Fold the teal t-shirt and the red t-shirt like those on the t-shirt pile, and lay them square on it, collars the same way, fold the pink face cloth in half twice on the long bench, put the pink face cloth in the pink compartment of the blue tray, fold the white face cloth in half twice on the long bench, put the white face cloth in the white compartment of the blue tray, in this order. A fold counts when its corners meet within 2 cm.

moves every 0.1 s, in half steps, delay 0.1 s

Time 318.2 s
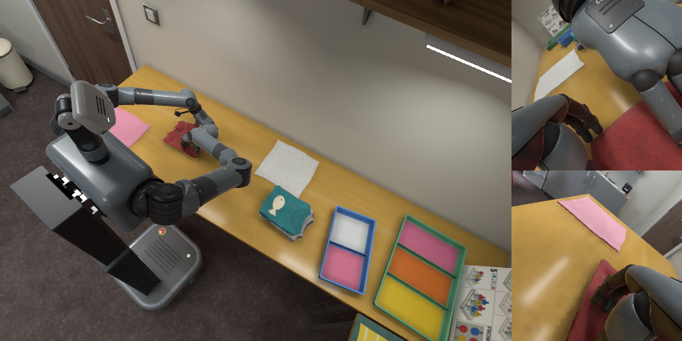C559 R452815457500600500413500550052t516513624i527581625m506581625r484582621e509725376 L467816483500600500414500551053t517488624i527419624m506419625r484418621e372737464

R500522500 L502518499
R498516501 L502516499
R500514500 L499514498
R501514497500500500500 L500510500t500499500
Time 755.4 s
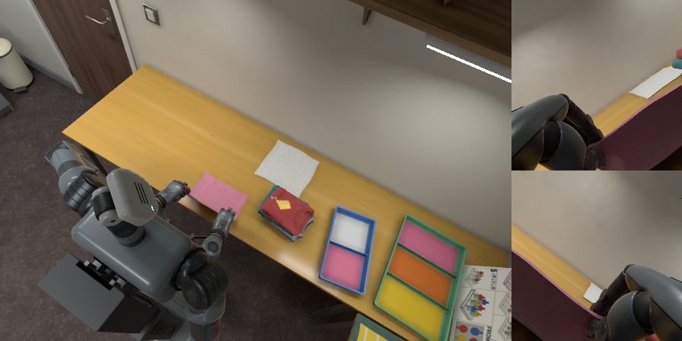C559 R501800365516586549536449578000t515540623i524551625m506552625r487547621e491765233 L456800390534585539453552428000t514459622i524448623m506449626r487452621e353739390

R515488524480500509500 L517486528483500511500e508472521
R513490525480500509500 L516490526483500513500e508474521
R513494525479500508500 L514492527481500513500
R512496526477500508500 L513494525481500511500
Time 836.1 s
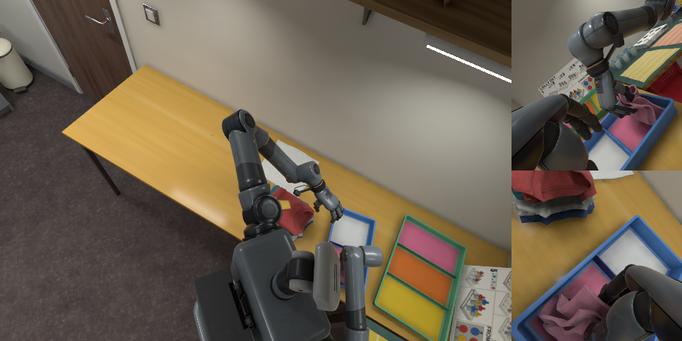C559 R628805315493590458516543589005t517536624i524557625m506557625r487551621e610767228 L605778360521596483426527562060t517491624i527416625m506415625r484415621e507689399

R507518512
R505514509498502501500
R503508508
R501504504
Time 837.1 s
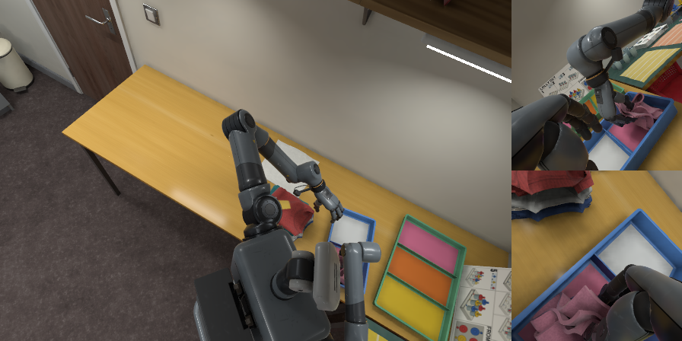C559 R629809318491589456518545588005t517535624i524557625m506557625r487551621e611767232 L605778360521596483426527562060t517491624i527416625m506415625r484415621e507689399

R502488499502494506500
R503480497503490508500
R505476496503488509500
R505474496503488514500
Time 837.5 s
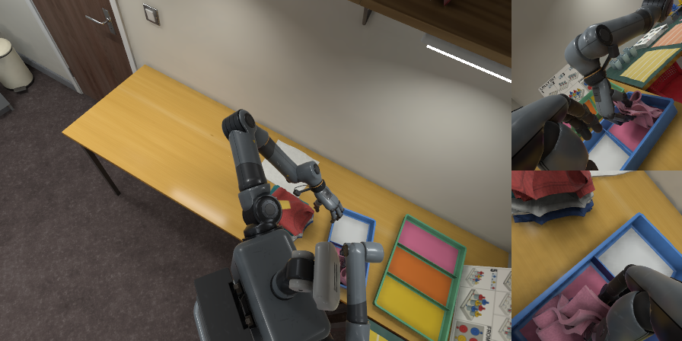C559 R630807318490590457513544589005t517536624i524557625m506557625r487551621e611766232 L605778360521596483426527562060t517491624i527416625m506415625r484415621e507689399

R507476495503486514500
R507478495503486514500
R508480493503486514500
R510482492501484515500
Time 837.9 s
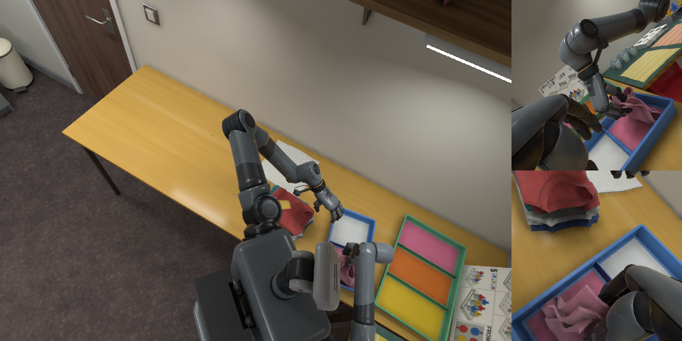C559 R631802317486590458500543591005t517536624i524557625m506557625r487551621e614764232 L605778360521596483426527562060t517491624i527416625m506415625r484415621e507689399

R511482494501482515500
R511478496502480516500
R509480497500480517500
R509482497497482516500
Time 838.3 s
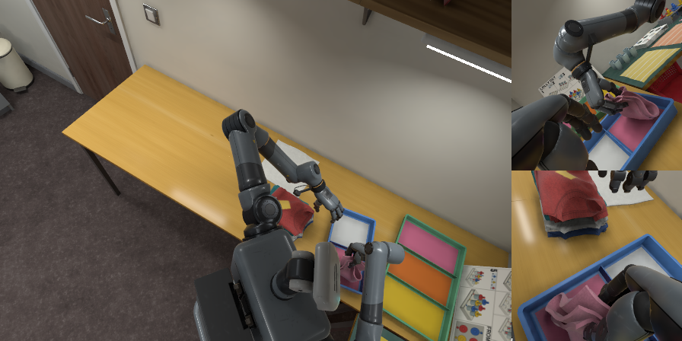C559 R633798316481588457483540590005t517536624i524557625m506557625r487551621e616762234 L605778360521596483426527562060t517491624i527416625m506415625r484415621e507689399

R507486495498486513500
R507490495499490509500
R503494497499494504500
hold
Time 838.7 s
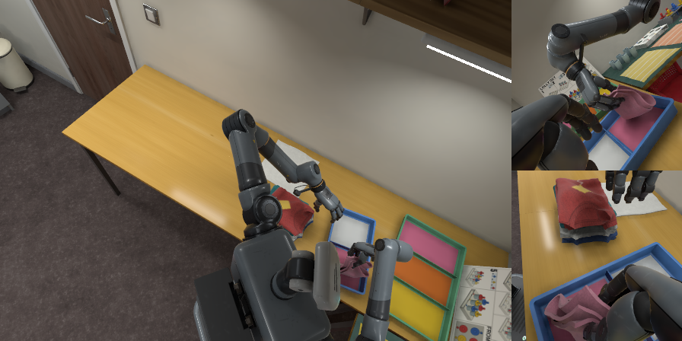C559 R634795315478586454470539587005t518536624i524557625m506557625r487551621e619759237 L605778360521596483426527562060t517491624i527416625m506415625r484415621e507689399

hold
Rt502525490i499486495m500492497
Rt502528488i499484493m500491496
Rt503532486i499482493m500490496
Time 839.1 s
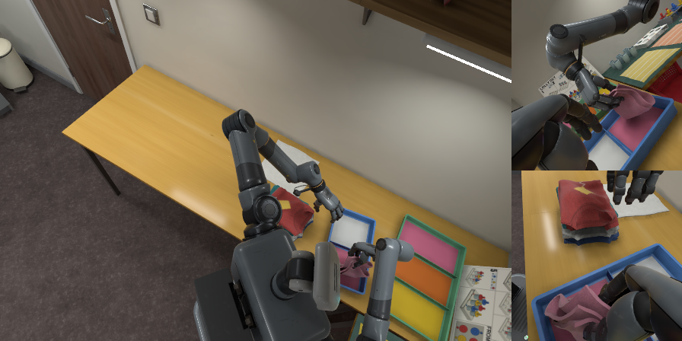C559 R634794315478586454469539587005t518536624i524557625m506557625r487551621e619758238 L605778360521596483426527562060t517491624i527416625m506415625r484415621e507689399

Rt502528488i499484493m500492496
Rt503531486i499482493m500491496
Rt504535483i498480491m500489495r500499500
Rt504538481i498478490m500488495
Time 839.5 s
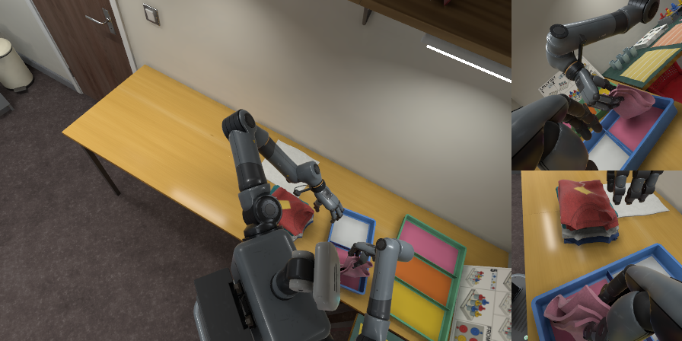C559 R634794315478586454469539587004t518536624i524557625m506557625r487551621e619758238 L605778360521596483426527562060t517491624i527416625m506415625r484415621e507689399

Rt505539479i498477489m500488494
hold
Rt505539479r500499499
R502494493500502500500
R501486485500506500500e509494478
R499482479498512501500m500487494e515488465
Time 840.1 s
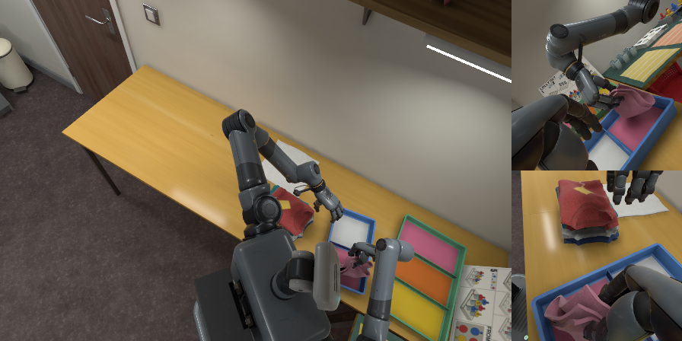C559 R635794315477586454469539587004t518537624i524557625m506557625r487550621e619759237 L605778360521596483426527562060t517491624i527416625m506415625r484415621e507689399

R499484475498512501500t505539479e508494465
R500490477500510500500e498502471
R501496478501510502500
R501502478501508502500
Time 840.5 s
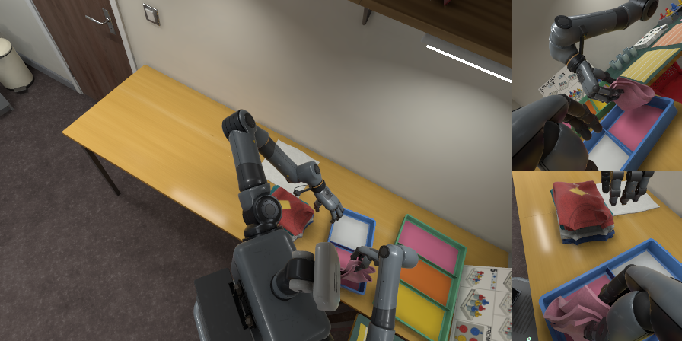C559 R634791310474586456477539589004t518537624i524557625m506557625r487550621e621758230 L605778360521596483426527562060t517491624i527416625m506415625r484415621e507689399

R501504478498506501500t504534484i498480491m500489495
R501504480498506501500t502527489i499484494m500491497
R502502487500504500500t502521492i499488495m500493497
R501506496r500499500
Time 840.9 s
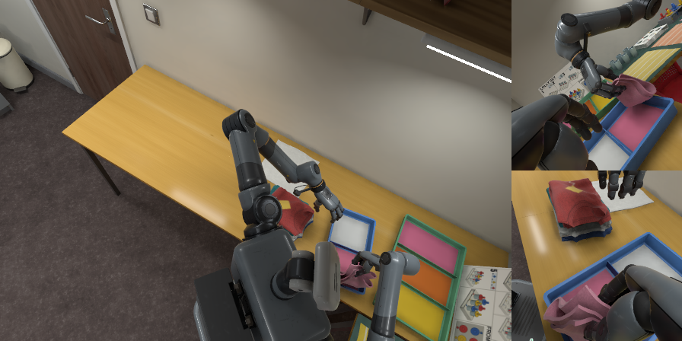C559 R634791305471585457481539590004t517536624i524557625m506557625r487550621e619759226 L605778360521596483426527562060t517491624i527416625m506415625r484415621e507689399

R499510503499498498500i499487495
R496514508497496497500
R495514510497496497500
R496512512497496497500
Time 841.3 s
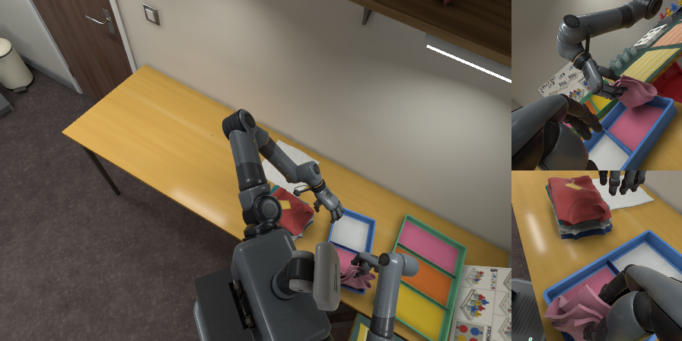C559 R634793306472586456481540590005t517536624i524558625m506557625r487550621e619759226 L605778360521596483426527562060t517491624i527416625m506415625r484415621e507689399

R497508516499496496500
R499508520499496496500
R499510522497496497500
R497512522496496495500
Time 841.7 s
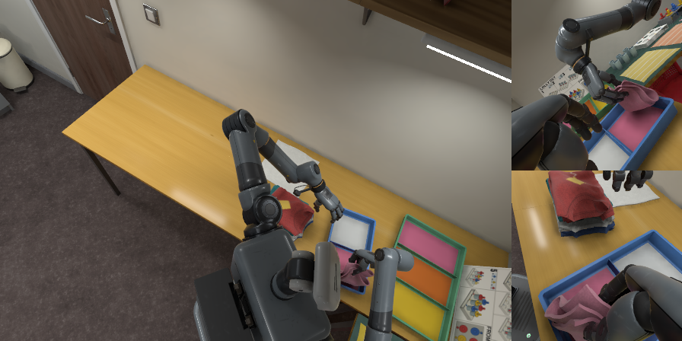C559 R634796309475585454480542589005t517536624i524558625m506557625r487550621e619759229 L605778360521596483426527562060t517491624i527416625m506415625r484415621e507689399

R498512524498496494500
R497512522499496496500
R497514520499496496500
R497516520498498494500
